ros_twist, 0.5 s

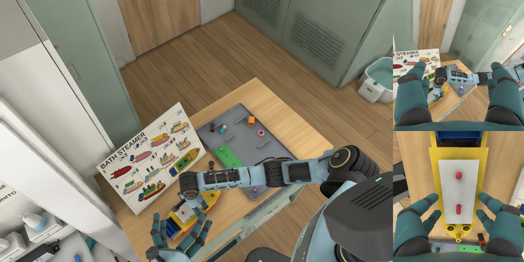R 496 -88 75, 0 -1 -100, 94 -35 0, 70, tips 19 -43 130, 19 43 131, -19 43 131, -19 -43 131. L 416 74 493, 25 -95 -18, -87 -30 38, 112, tips 19 66 131, 19 -66 131, -19 -66 131, -19 66 131. Base. Camera 254 215 1241, 28 -45 -85, -89 -45 -6

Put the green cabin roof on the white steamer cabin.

right_twist: {linear: {x: 0.008, y: -0.151, z: 0.043}, angular: {x: 0.33, y: -0.13, z: -0.07}}
right_gripper: {position: 0.071}
right_thumb: {thumb_x: 0.000, thumb_y: 0.000, thumb_z: 0.000}
right_index: {index_x: 0.000, index_y: 0.000, index_z: 0.000}
right_middle: {middle_x: 0.000, middle_y: 0.000, middle_z: 0.000}
right_ring: {ring_x: 0.000, ring_y: 0.000, ring_z: 0.000}
left_twist: {linear: {x: 0.000, y: 0.000, z: 0.000}, angular: {x: 0.00, y: 0.00, z: 0.00}}
left_gripper: {position: 0.112}
left_thumb: {thumb_x: 0.000, thumb_y: 0.000, thumb_z: 0.000}
left_index: {index_x: 0.000, index_y: 0.000, index_z: 0.000}
left_middle: {middle_x: 0.000, middle_y: 0.000, middle_z: 0.000}
left_ring: {ring_x: 0.000, ring_y: 0.000, ring_z: 0.000}
cmd_vel: {linear: {x: 0.000, y: 0.000}, angular: {z: 0.000}}
